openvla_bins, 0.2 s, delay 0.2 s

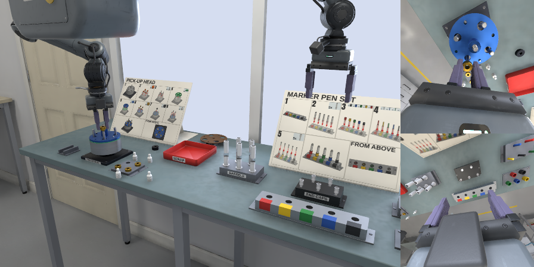R 354 -105 854, 2 95 32, 79 18 -59, 94. L -383 -30 1209, 2 95 32, 91 -15 38, 22. Base. Camera 496, -2 -95 -32

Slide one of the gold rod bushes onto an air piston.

128 128 128 128 128 128 255 128 144 133 128 128 128 0 128 128 128
